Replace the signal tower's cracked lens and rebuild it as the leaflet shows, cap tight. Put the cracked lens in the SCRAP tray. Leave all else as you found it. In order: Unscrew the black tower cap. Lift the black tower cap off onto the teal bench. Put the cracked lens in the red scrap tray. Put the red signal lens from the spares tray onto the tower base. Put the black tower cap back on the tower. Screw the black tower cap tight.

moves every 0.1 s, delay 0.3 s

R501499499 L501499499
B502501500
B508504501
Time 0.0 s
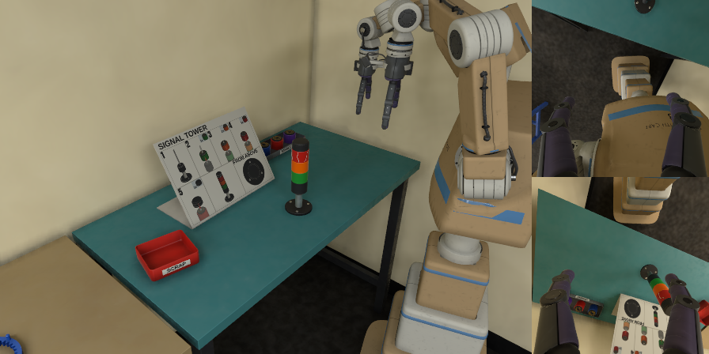C531 R577628587501600499462500408126t500426646i500574647e632561602 L578605508501600498540501592126t500575646i500426647e600547457

B516508503
B524512505
B531515506
B537518507
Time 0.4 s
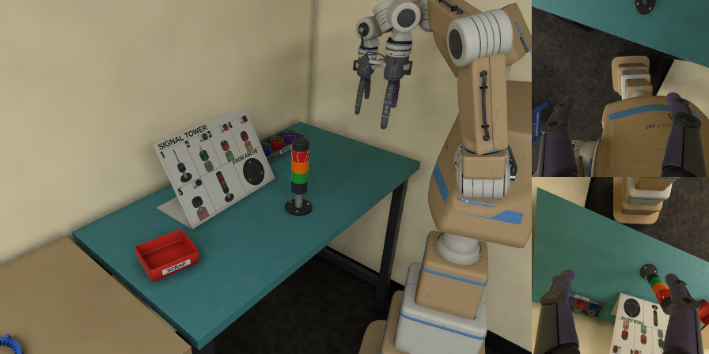C531 R574628586500600499462499407126t500426646i500574647e627561601 L575604508501600498539502592126t500575646i500426647e597547457

B540520507
B542521508
B545522508
B543521508
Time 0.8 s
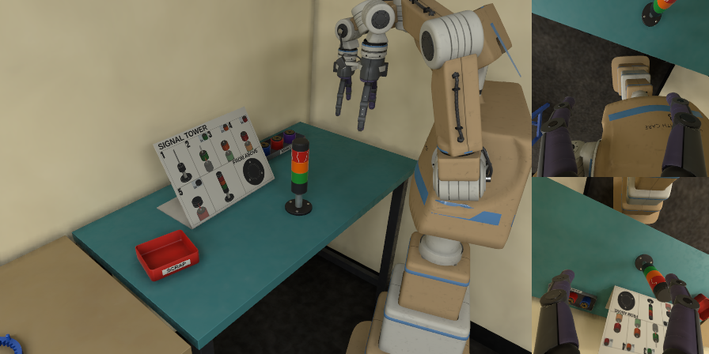C531 R555629584501600499464500407126t500426646i500574647e610561600 L557605505501600498538501593126t500575646i500426647e582547456

B540520507
B535518506
B531515506
B524511505
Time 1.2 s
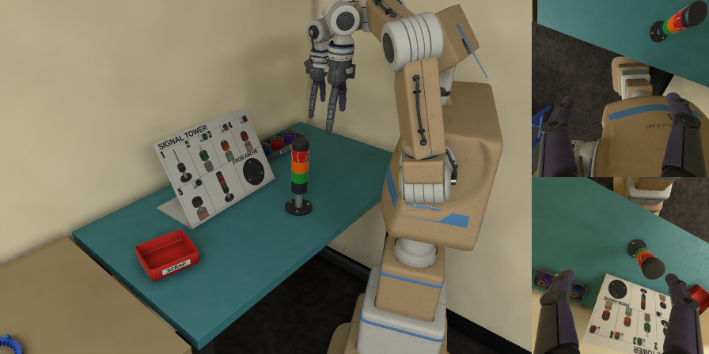C531 R534629580501600499466500406126t500426646i500574647e588561598 L538605502501600498535501593126t500575646i500426647e563547452

B516507503
R503499501 B507504501
hold
hold
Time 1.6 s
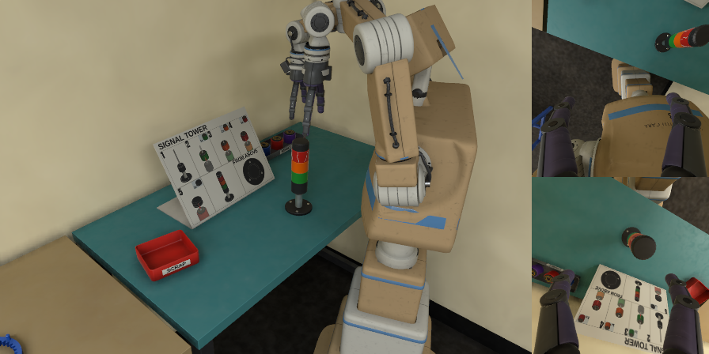C531 R522628578501600500467500406126t500426646i500574647e576561597 L527605499501600498534501594126t500575646i500426647e553547450

hold
hold
hold
hold
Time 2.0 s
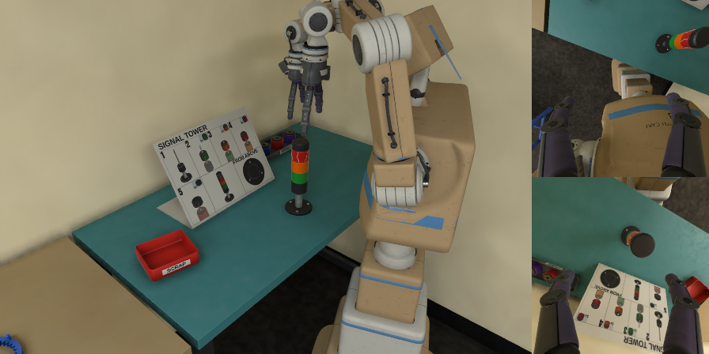C531 R522628578501600499467500405126t500426646i500574647e575561596 L527604499501600498534501594126t500575646i500426647e552547450

hold
R503501497500508500500t500504500i500496500 L502499499
R503503494500517500500t500512500i500488500e500500499
R503507489500527500500e503497497
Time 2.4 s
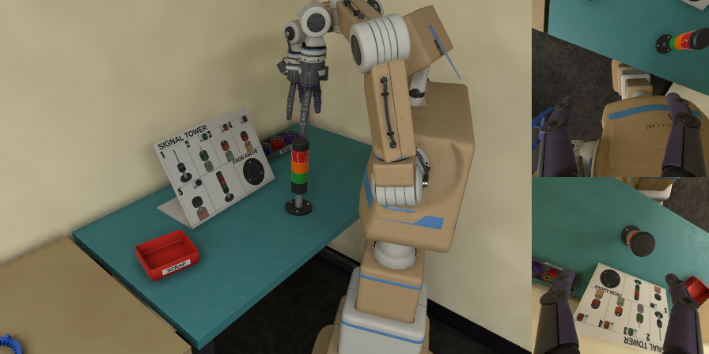C531 R522628578501600499467500406126t500426646i500574647e575561596 L526605499501600498534501594126t500575646i500426647e552547450

R504509485500536500500t500510500i500489500e504496496
R504510484500540500500t500507500i500490500e503497497
R505510485500542500500t500506500i500489500e499500500
R505510486500542501500t500505500i500489500e497502502
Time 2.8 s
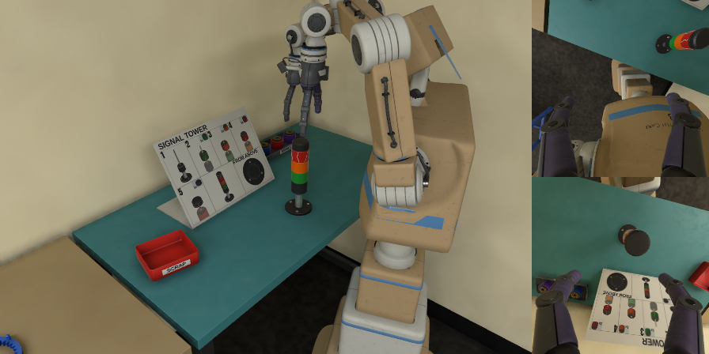C531 R522632575501600500436500424107t500438646i500561647e576560596 L526605499501600498534501594126t500575646i500426647e552547451

R505510486499542501500t500506500i500496500e494506503
R505509485499542500500t500507500i500496500e491509503
R505508486499540500500t500499500i500496500e489509503
R504507488500532500500t500508500i500480498
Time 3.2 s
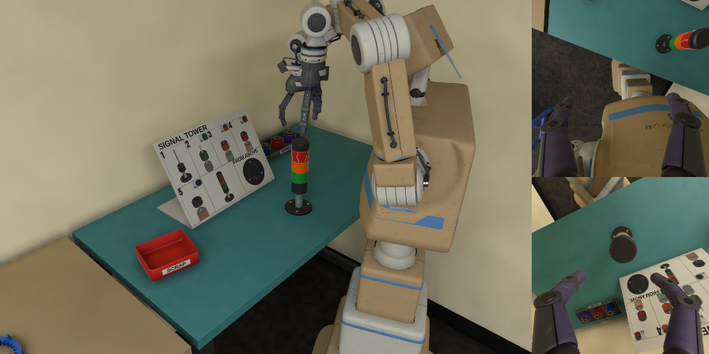C531 R524636570500600500403500474088t500445646i500550647e575560596 L526605499501600498534501594126t500575646i500426647e552547451

R503504491500522500500t500502500i500499500
R502501495500511500500t500502500i500500499
Rt500500499i500510500
hold
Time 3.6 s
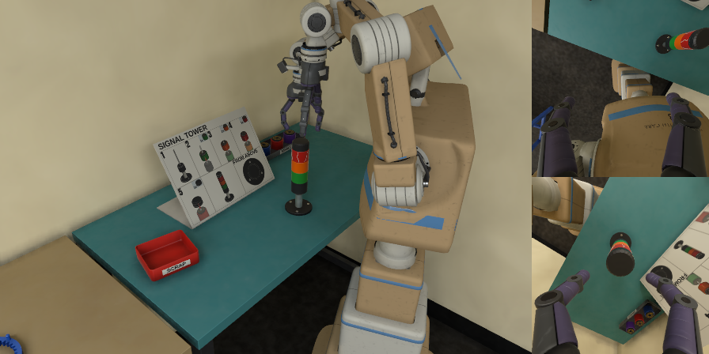C531 R526640565500600500402500520070t500452647i500539646e572563596 L526605499501600498534501594126t500575646i500426647e552547451

hold
hold
hold
R502498499
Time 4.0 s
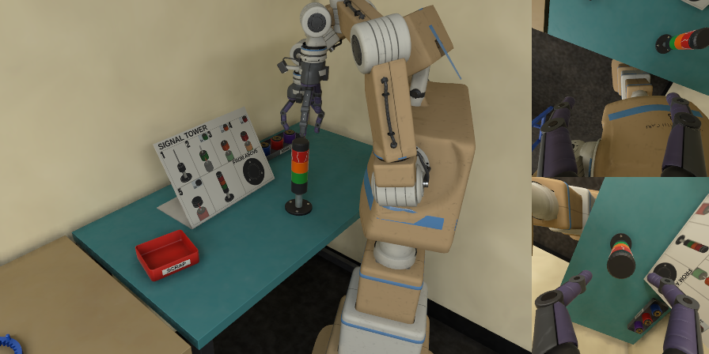C531 R526640565500600499403500523080t500452646i500548646e571564596 L526605499501600498534501594126t500575646i500426647e552547451

hold
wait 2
R501507500500497500500
R500516501500494500500
R500523501500492500500
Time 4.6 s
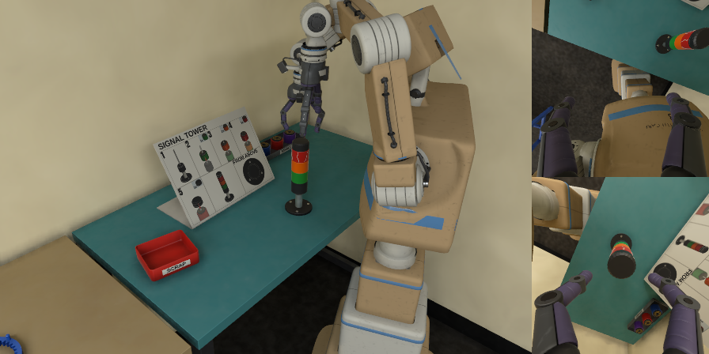C531 R526639565500600499403500523080t500452646i500548646e572563596 L527605499501600498534501594126t500575646i500426647e552547451

R500526501500493501500
R501524500500495501500
R501518500
R501509500
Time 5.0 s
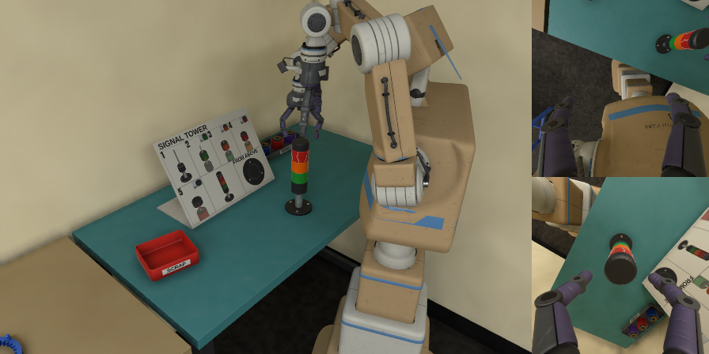C531 R525648565500600499401500514080t500452646i500548646e568568599 L526605499501600498534501594126t500575646i500426647e552547451

R502503500
hold
hold
R501499499500499500500t500507500i500494500
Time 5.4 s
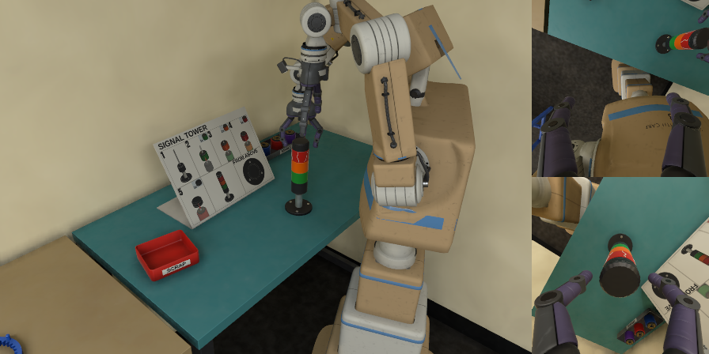C531 R525654565500600499401500512080t500452646i500548646e566570601 L526605499501600498534501594126t500575646i500426647e552547451

R501499499500498500500t500513500i500488500
R501499499500497500500i500488500
R501499499500497500500t500512500i500488500
R501498499500497500500t500511500i500488500
R501498500500493500500t500500501i500488500
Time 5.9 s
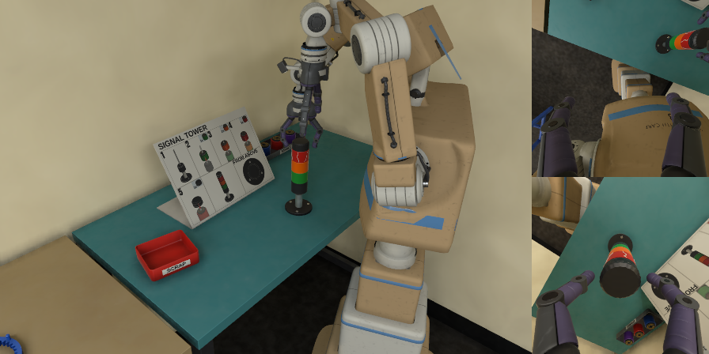C531 R525654565500600499401500510064t500460646i500541646e566570601 L526605499501600498534501594126t500575646i500426647e552547451

R501499500500476500500t500506498i500491498e503495497
R501499500500458500500t500518495i500476493e505493495
R502499500500448500500t500529490i500463485e505493495
R502498500500446500500t500529490i500462485e505493495
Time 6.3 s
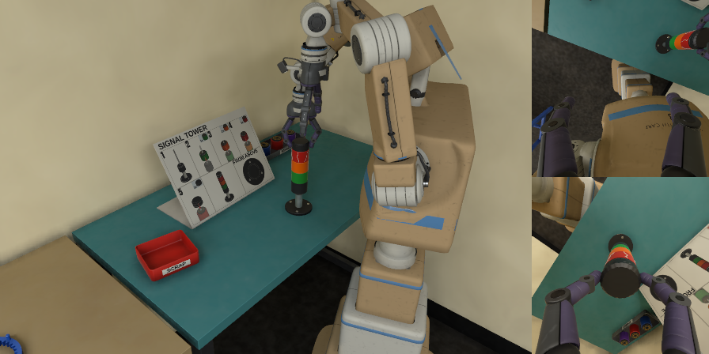C531 R525654565500600499400500500051t500465647i500533647e567569600 L527605499501600498534501594126t500575646i500426647e552547451

R501498500500446500500t500531489i500460483e504493494
R500498500500446500500e504493494
R500498500500446500500e505493493
R500498500500446500500e505494493
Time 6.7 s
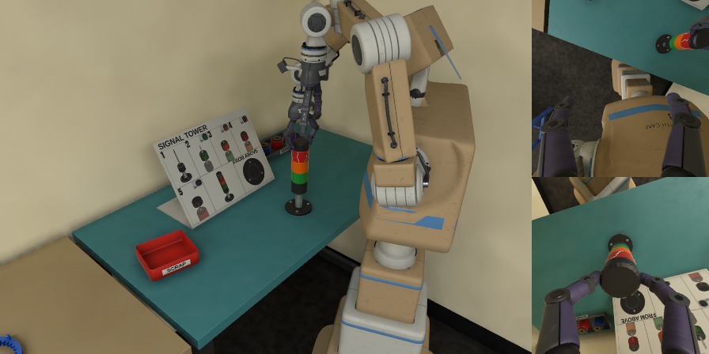C531 R525654564501600499426500433048t500468645i500532646e569566598 L527605499501600498534501594126t500575646i500426647e552547451

R500498499500445500500e505494493
R500498499500445501500e505493492
R500498499500446501500e505493492
R500498499500445500500e505494492
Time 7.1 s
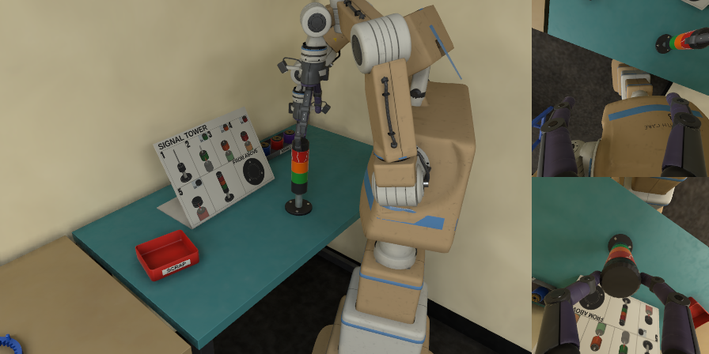C531 R525654563501600500495500400047t500468645i500532646e571564596 L527605499501600498534501594126t500575646i500426647e552547451

R500497499500445500500e504494492
R500497498500446501500e501498497
R501497498500446501500
R501497498500446500500e500501500
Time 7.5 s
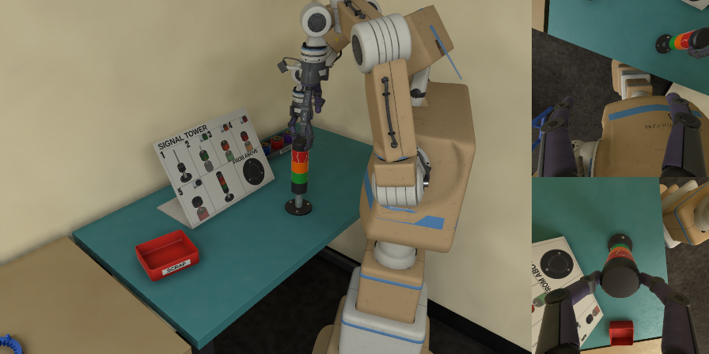C531 R526654563501600500566499425047t500468645i500532646e573561593 L527605499501600498534501594126t500575646i500426647e552547451

R501497498500445500500e500500498
R501497498500445500500e499501500
R501497498500445501500e500499498
R501497498500445500500e499500500
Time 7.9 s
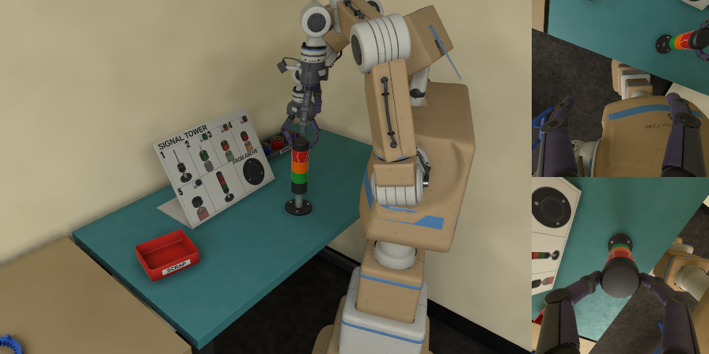C531 R527654563501600501600499493047t500468645i500532646e574561592 L526605500501600498534501594126t500575646i500426647e553547451

R501497498500445500500e500499499
R501497499500445500500e499501501
R502497499500446500500
R501497499500446500500e499501501
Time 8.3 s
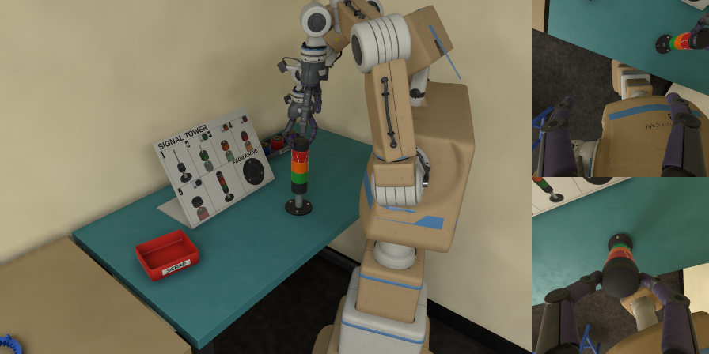C531 R528654564500600501575499566047t500468645i500532646e574561592 L527605499501600498534501594126t500575646i500426647e552547450

R501497499499446500500
R501497500499446500500e499501502
R501497500500446500500e501499499
R501497499500446500500
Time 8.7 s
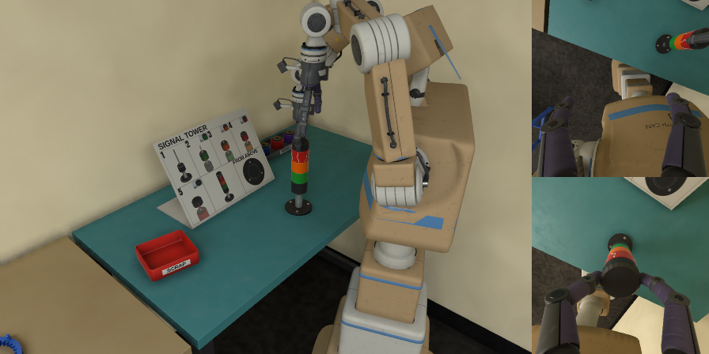C531 R527654565500600501507499600047t500468645i500532646e574561592 L526605499501600498534501594126t500575646i500426647e552547450

R501497499500446500500
R501497500499447500500
R501497500499455500500
R501496500500464500500
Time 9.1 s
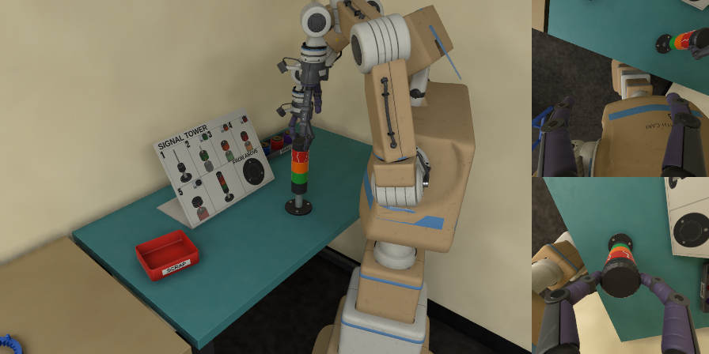C531 R526654566500600500435500576047t500468645i500532646e575559590 L527605499501600498534501594126t500575646i500426647e552547451

R500497499500469500500e510489475
R500497499500475500500e514486462
R500496500500487500500e510492473
hold
